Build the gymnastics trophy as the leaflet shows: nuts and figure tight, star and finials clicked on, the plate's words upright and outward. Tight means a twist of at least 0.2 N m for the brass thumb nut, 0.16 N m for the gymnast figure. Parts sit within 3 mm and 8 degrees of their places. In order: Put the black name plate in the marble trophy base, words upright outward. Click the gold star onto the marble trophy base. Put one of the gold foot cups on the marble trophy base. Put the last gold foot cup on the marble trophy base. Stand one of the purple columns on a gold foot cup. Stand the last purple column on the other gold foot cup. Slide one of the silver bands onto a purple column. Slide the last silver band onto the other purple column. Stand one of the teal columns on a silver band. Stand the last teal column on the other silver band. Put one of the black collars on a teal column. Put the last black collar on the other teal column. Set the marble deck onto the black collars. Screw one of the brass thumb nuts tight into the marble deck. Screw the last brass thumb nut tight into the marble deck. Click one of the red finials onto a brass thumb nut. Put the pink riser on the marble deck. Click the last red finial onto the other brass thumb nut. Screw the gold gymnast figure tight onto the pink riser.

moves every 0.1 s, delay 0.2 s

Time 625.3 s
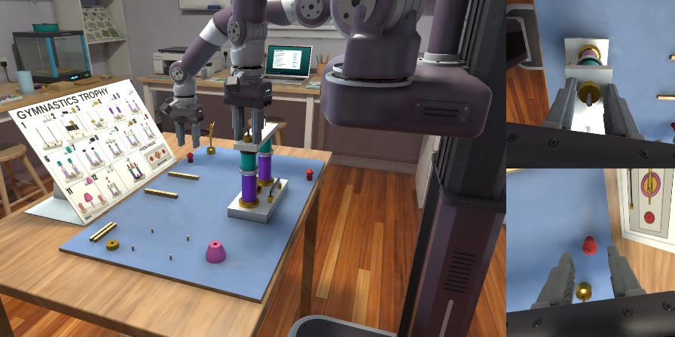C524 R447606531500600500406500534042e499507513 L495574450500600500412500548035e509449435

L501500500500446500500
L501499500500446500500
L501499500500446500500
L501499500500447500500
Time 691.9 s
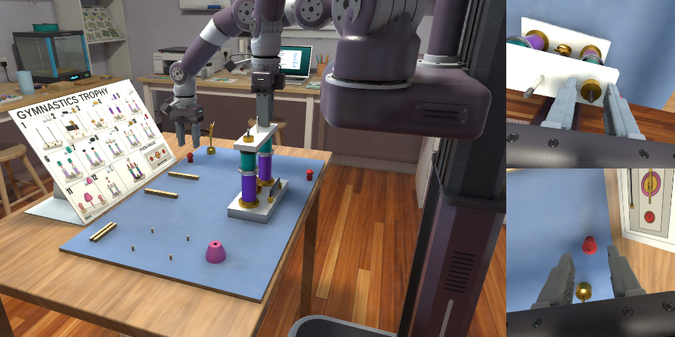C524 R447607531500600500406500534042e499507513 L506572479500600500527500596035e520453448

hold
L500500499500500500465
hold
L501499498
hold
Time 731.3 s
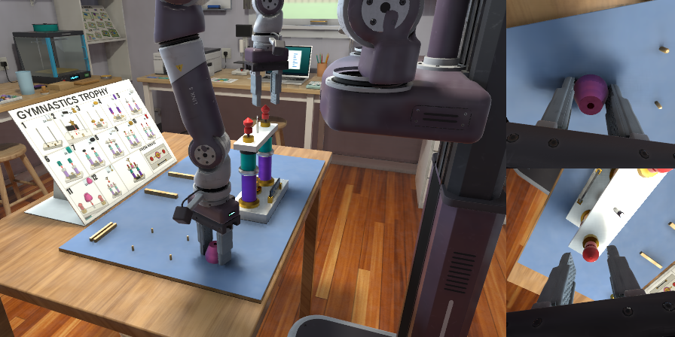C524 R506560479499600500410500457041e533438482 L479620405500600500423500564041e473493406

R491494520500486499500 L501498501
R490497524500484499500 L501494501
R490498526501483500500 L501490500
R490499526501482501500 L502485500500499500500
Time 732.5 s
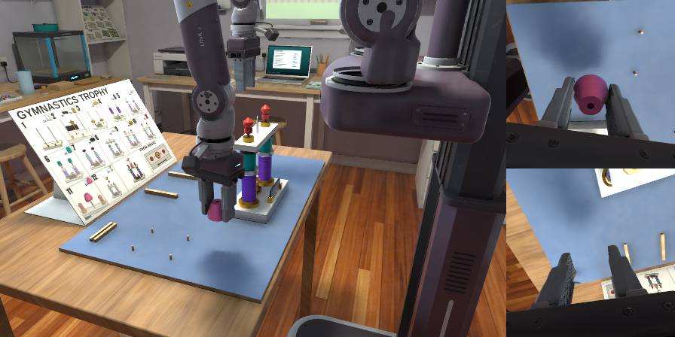C524 R493555506501600499456500410044e530440497 L481598410499600500415499553041e480471410

R487511519501482500500e486513512 L507455520500485499500e531459510
R487512520501482500500 L508457521500485500500e537463507
R487511521500482500500 L509459523500484500500
R487511520500482501500 L510462527500484499500
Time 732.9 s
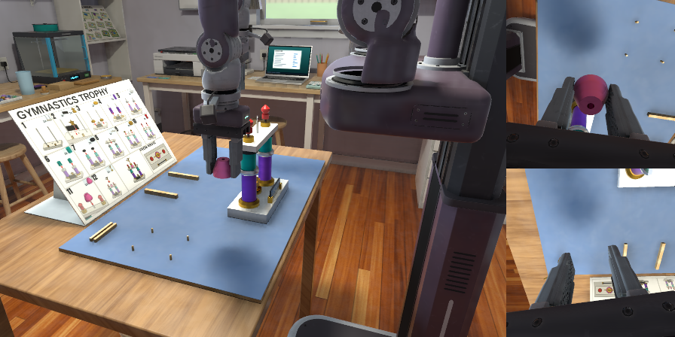C524 R487560516500600500485500401044e526445502 L484577418500600500405500531041e493453414

R487511519501482501500 L511466530500485499500
R487511519501481501500 L512470532501485499500
R487510519501481500500 L513474533501484499500
R487510519501482500500 L514480534501484499500
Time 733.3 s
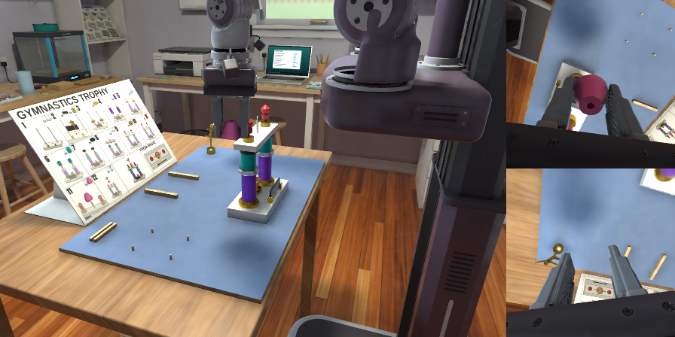C524 R481565525500600500512500401044e520451508 L488562430499600499400499510041e508440417

R487511518500482501500 L514486535501485499500
R487511518500482501500 L514492537501485499500
R488510517501482501500 L514496537501484499500
R488510517501482500500 L513499536501484500500
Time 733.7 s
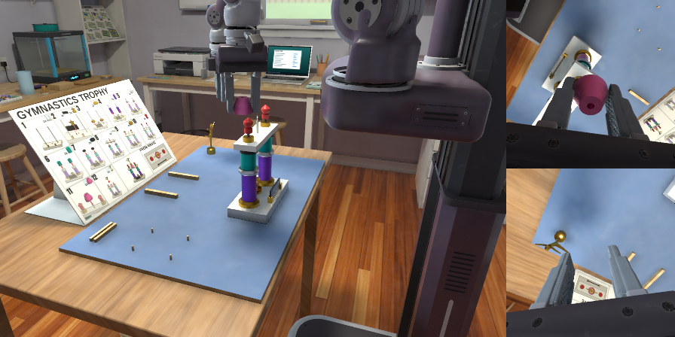C524 R476569532500600500535500406044e516458513 L492555442499600499401499490041e518436420

R488511518501482500500 L512500534501485500500
R489512518500482501500 L511503530501487499500
R489512516500482501500 L510505524501490499500
R490513513501482501500 L507508516501493500500
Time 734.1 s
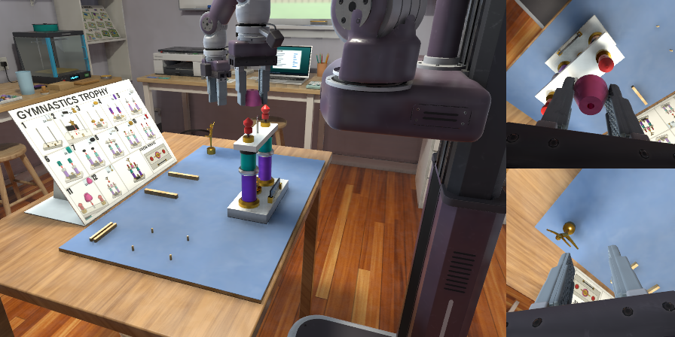C524 R470574540501600500559500419044e513466518 L498554457499600499405499468041e520437428

R491514511501482500500 L504509509501496500500
R492516509501482500500 L503509503
R493517507500483501500 L502507500
R495516506500484501500 L501506499
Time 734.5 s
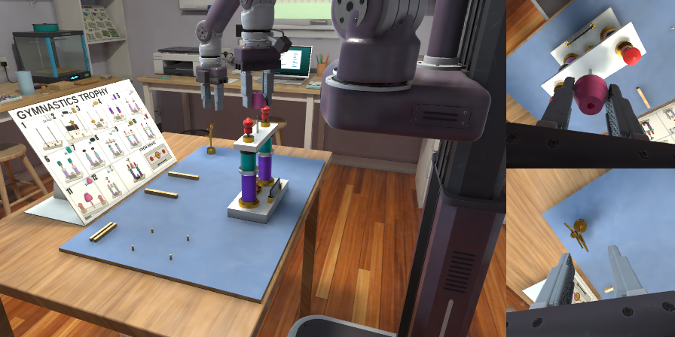C524 R466580546501600500578499438044e510474522 L501557465500600500409500458041e520440433

R496513506501485501500 L501504499
R496510505501488501500 L501503499
R497507503500492500500 L501502499
R499504501500496500500
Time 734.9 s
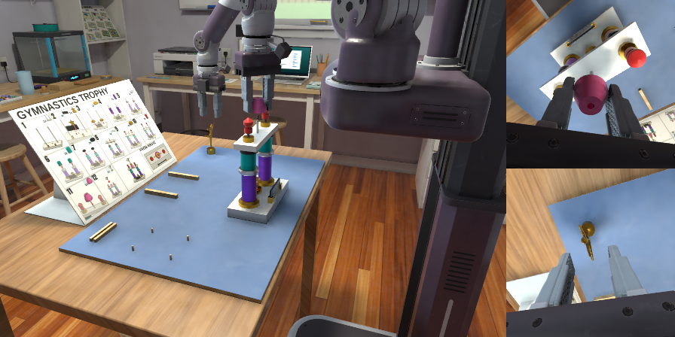C524 R463587550500600500592500461044e508482524 L501560465500600500410500457041e519442435

hold
hold
hold
R500499499500499500500
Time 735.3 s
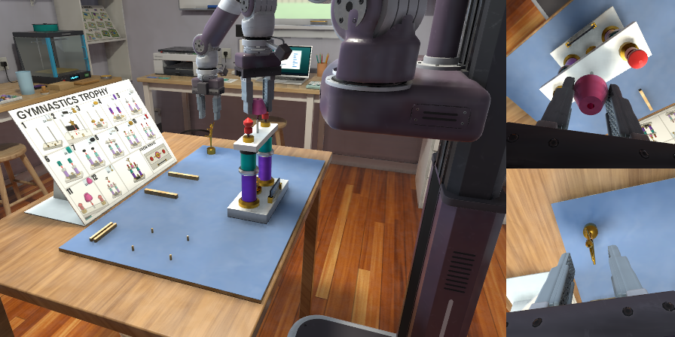C524 R462589551500600500594500466044e507485525 L501561465500600500410500457041e519443436

R500499499
L501500498
hold
hold
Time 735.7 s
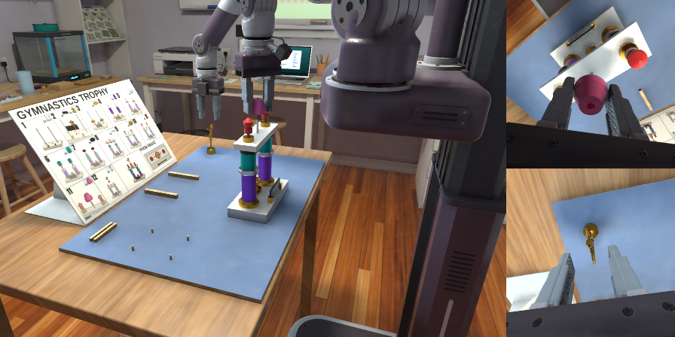C524 R462589551500600500594500466044e507486525 L501561465500600500410500457041e519443436

L500499498
hold
hold
hold
hold
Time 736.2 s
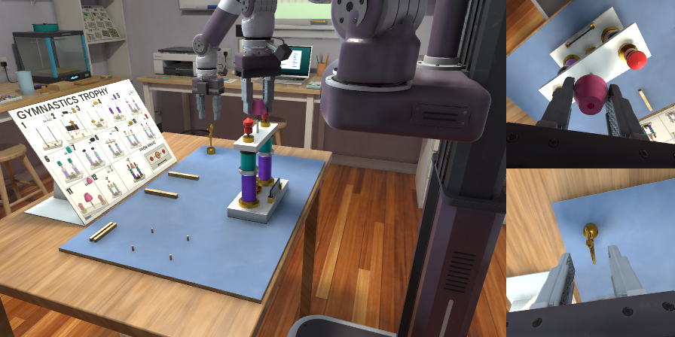C524 R462589551500600500594500466044e507485525 L501561465500600500410500457041e519443435

L501500498
L500501498
L500502498
L500503499
L500504499
L501505499
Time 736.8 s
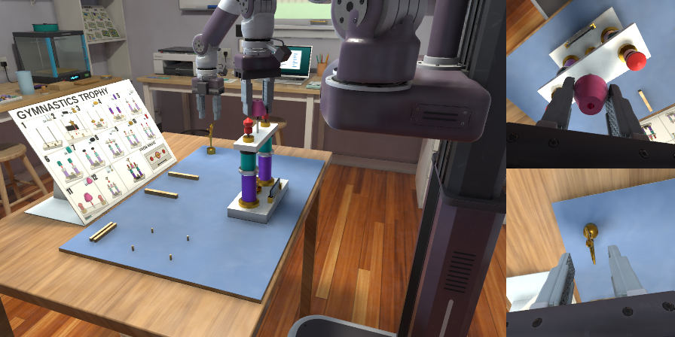C524 R462589551500600500594500466044e507485525 L501562464500600500410500457041e519443436

L501504499
L501504499
hold
L500501499
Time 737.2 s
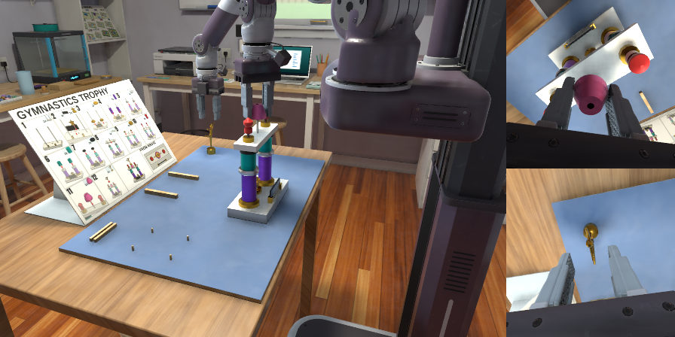C524 R462589551500600500594500466044e507485525 L501564464500600500410500457041e518444437

hold
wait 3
L501500498
L502502498
L502504499
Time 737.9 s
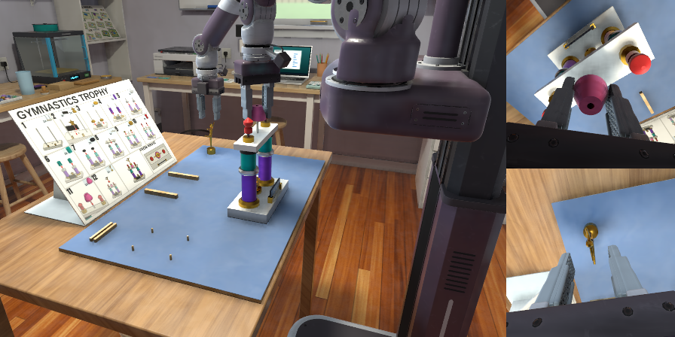C524 R462589551500600500594500466044e507485525 L500565464500600500410500457041e517445438

L501507499
L500509499
L500511499
L500511499
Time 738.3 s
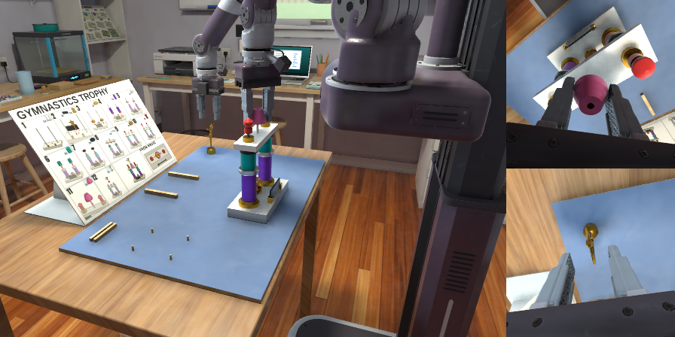C524 R462589551500600500594500466044e507485525 L501567464500600500410500457041e517446439

L501509499
L501507499
L501505499
L500504499
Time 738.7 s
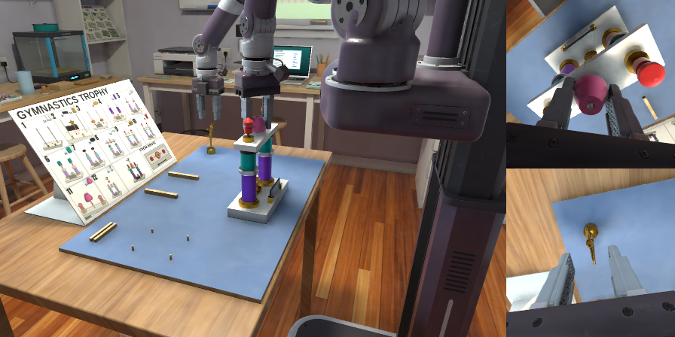C524 R462589551500600500594500466044e507485525 L501572464500600500410500457041e515449441

L500502499
hold
hold
L501500499500500500514
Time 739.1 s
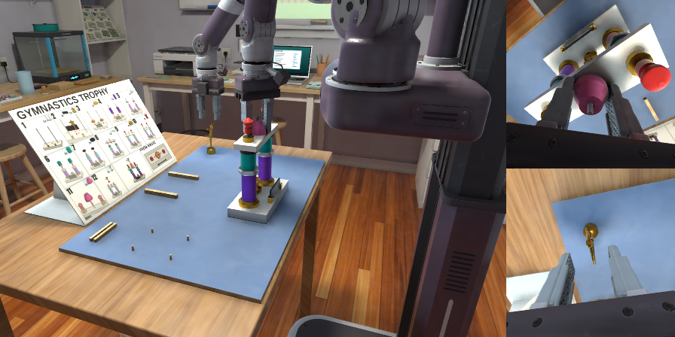C524 R462589551500600500594500466044e507485525 L501573464500600500410500457041e514451443

L501500499500500500512
hold
hold
hold
hold
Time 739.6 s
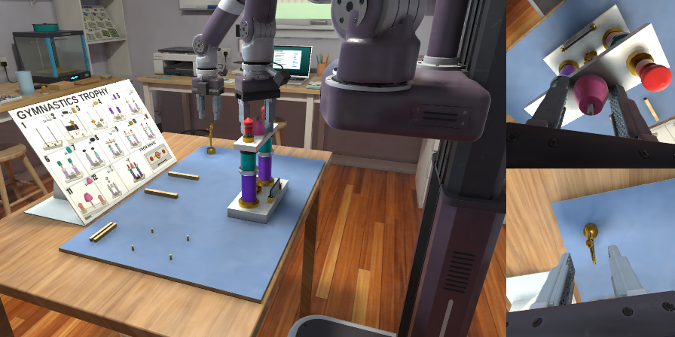C524 R462589551500600500594500466044e507485525 L501574464500600500410500457053e514451443

hold
L500499498
L501498498
L501494498
L502490498
L501485498
L501481499
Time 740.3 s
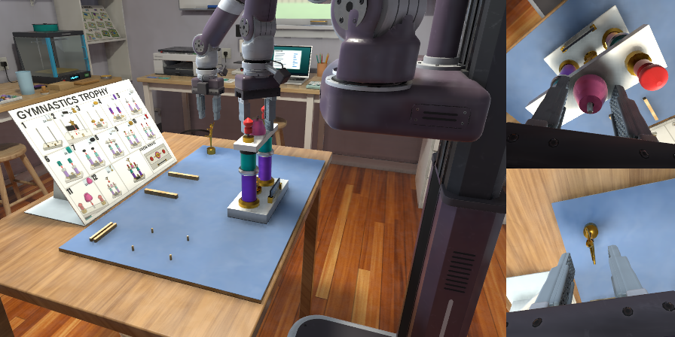C524 R462589551500600500594500466044e507485525 L501572464500600500410500457053e515450442

L501479499
L500478499
L499479498
L498480495
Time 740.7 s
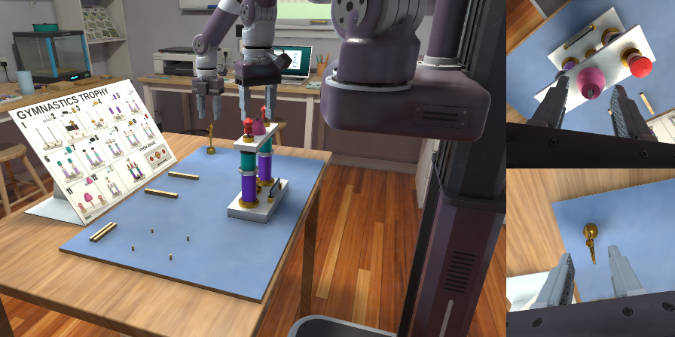C524 R462589551500600500594500466044e507485525 L501564464500600500410500457053e517445438

L494484488
L489489481
L483494473
L478498467
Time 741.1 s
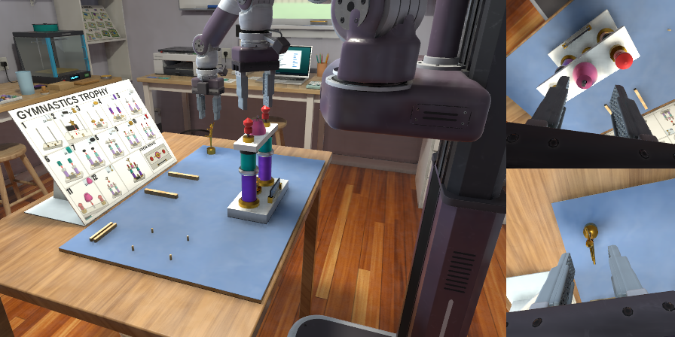C524 R462589551500600500594500466044e507486525 L499557461500600500409500457053e520440432

L476500463
L477500461
L477499460
L476499460
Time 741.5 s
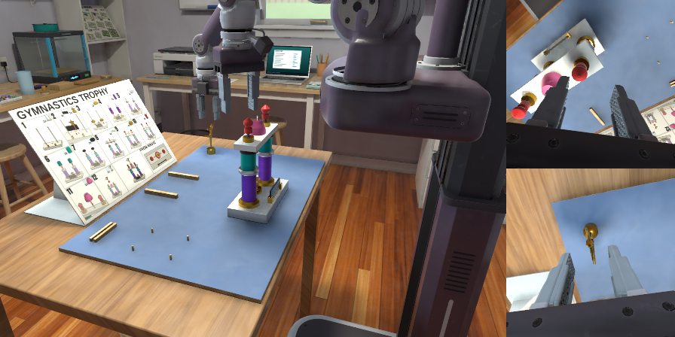C524 R462589551500600500594500466044e507486525 L491556450501600501410501457053e516438424

L476499461
L476499462
L476499461
L476499460
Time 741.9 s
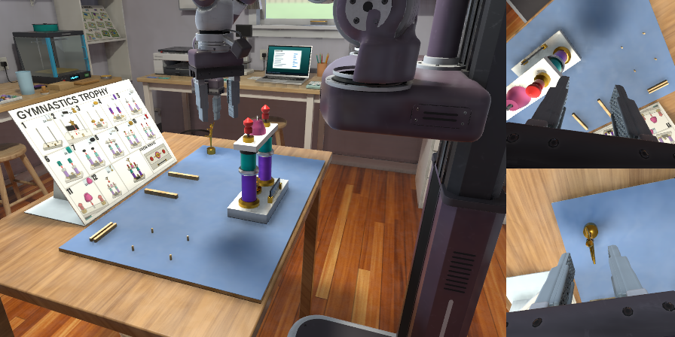C524 R462589551500600500594500466044e507485525 L479556432501600501410501457053e510438416

L475500460
L474500460
L476501461
L479502463
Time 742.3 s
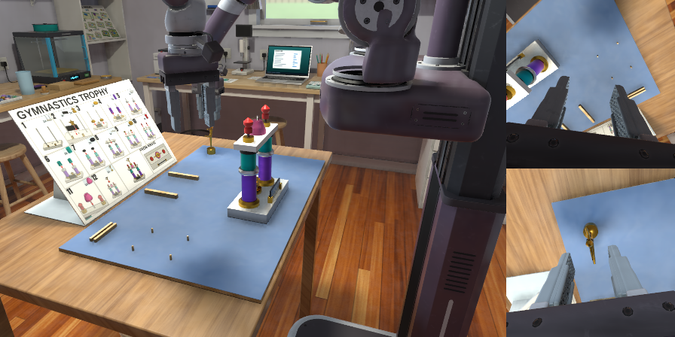C524 R462589551500600500594500466044e507485525 L469556415501600501410501457053e505439407

L483501470
L487500478
L493500488
L497500495
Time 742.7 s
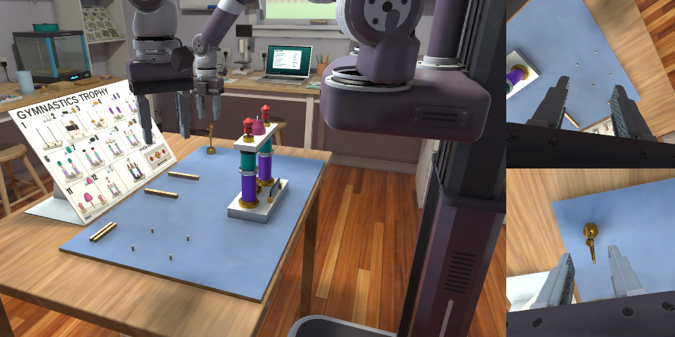C524 R462589550500600500594500466044e507485525 L460556402501600501410501457053e500441400

hold
hold
hold
hold
hold
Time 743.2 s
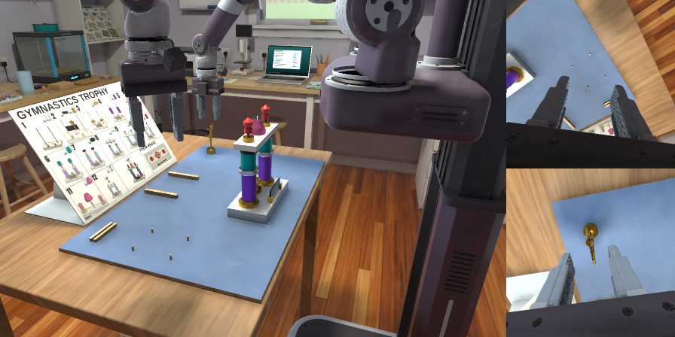C524 R462589550500600500594500466044e507485525 L459556400500600500410500457053e498442398

L501500500
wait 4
R501500499500500500486
R501503499
R501506500
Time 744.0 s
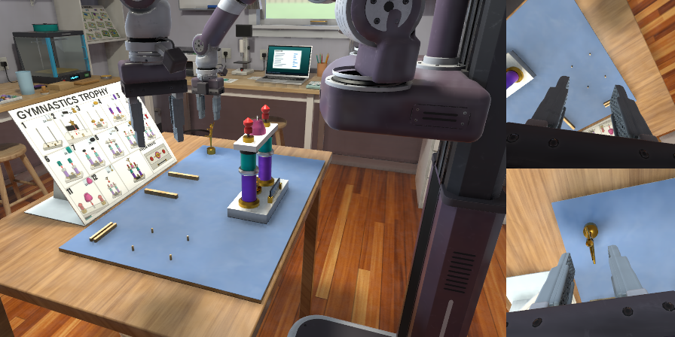C524 R462589550500600500594500466044e507485525 L459557400500600500410500457053e498442398

R501508500
R501509500
R501510500
R502512500
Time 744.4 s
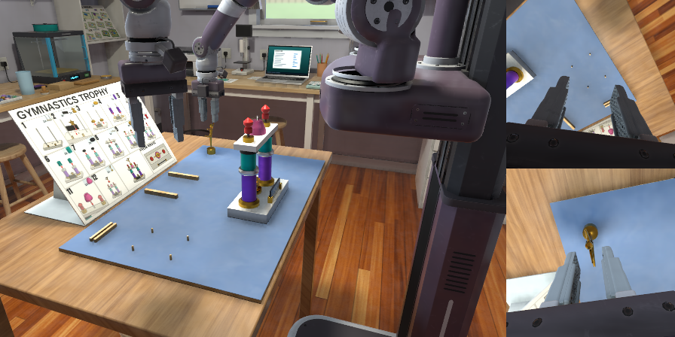C524 R462591550500600500594499466030e507488525 L459557400500600500410500457053e498442398

R501513500
R500515499
R500515499
R501516500
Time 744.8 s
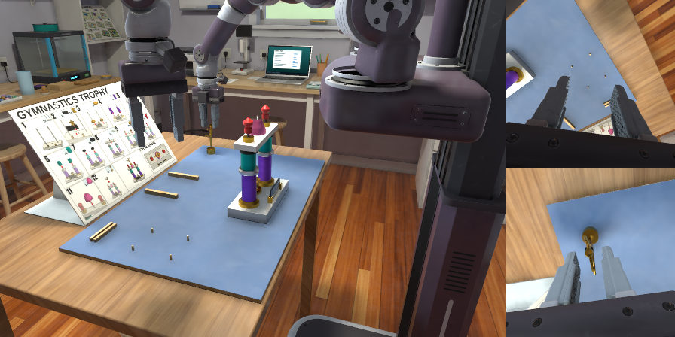C524 R462597551500600500594499466030e506492525 L459557400500600500410500457053e498442398

R501514500
R501513499
R501510499
R500507500
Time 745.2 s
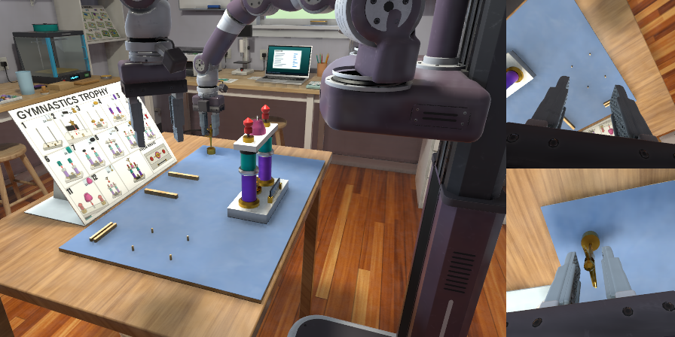C524 R462604551501600500594499466030e506498526 L459557400500600500410500457053e498442398

R501505500
R501504500
R501502500
hold
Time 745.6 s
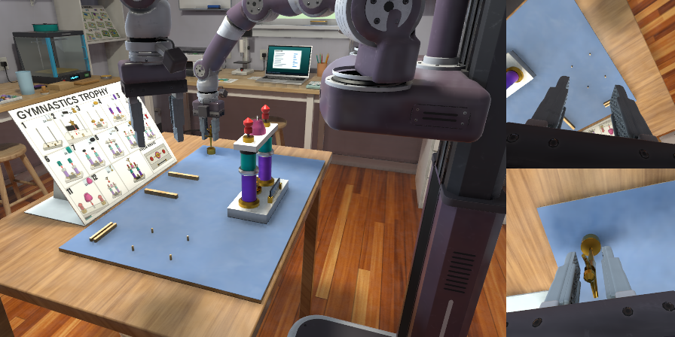C524 R462608550500600500594499466030e505502526 L459557400500600500410500457053e498442398

hold
R501499499500500500470
hold
hold
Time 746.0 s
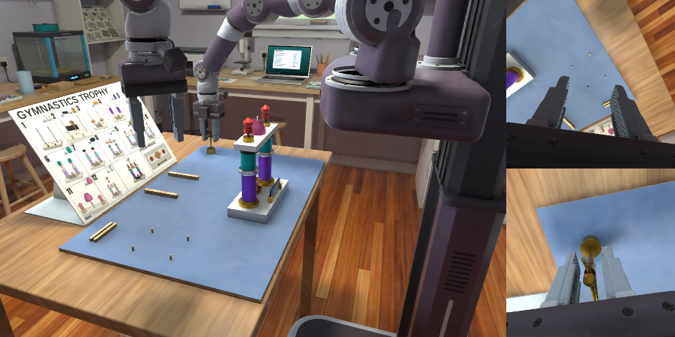C524 R462609550500600500594500466030e505503526 L459557400500600500410500457053e498442398

R501499500
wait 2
R501498500
R501497500501501500500
R500494500501503501500
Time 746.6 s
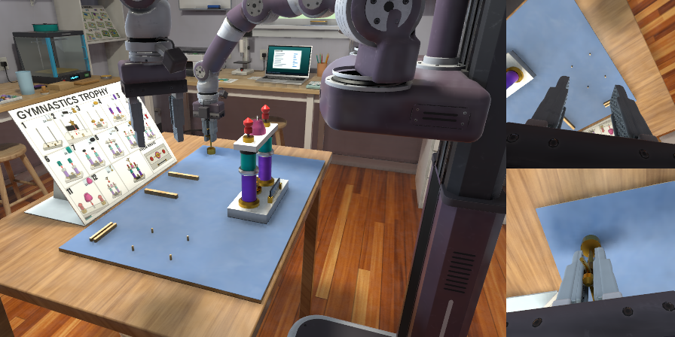C524 R462609550500600500594500466013e505503526 L459557400500600500410500457053e498442398

R500490499500505501500
R501485499500508500500
R502481498500511500500
R502477496500514500500
